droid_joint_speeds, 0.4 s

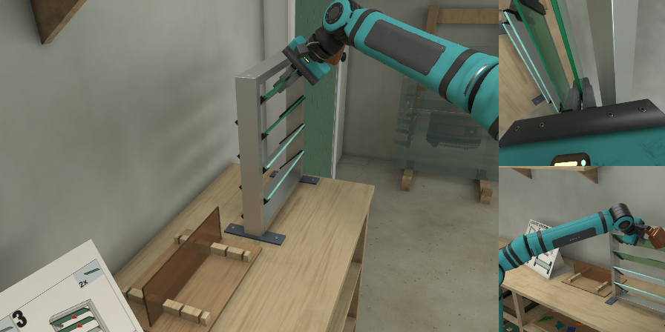R joints 51 4 76 30 66 46, 601 -514 355, 69 -14 -71, 69 -14 71, 5. Camera 440 485 638, 22 -87 -45, -97 -22 -4

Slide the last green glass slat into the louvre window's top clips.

[-0.01, 0.00, 0.00, -0.02, 0.00, 0.02, 0.82]
